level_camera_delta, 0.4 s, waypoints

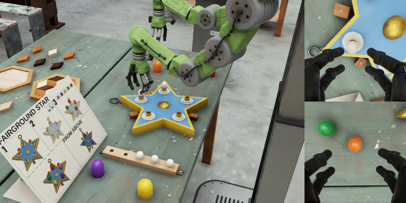R 34 766 1662, 0 100 0, -34 0 -94, 82, tips 18 -49 147, 18 49 147, -18 49 147, -18 -49 147. L -54 822 1299, 0 100 -1, 75 0 -66, 40, tips 18 28 147, 18 -28 146, -18 -28 147, -18 27 146. Base. Camera 941, 0 57 82, 100 0 0

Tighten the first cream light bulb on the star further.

R500500500500500500501t500500500i500500500m500500500r500500500 L498521499501459501499t500500500i500499500m500500500r500500500 B500500500
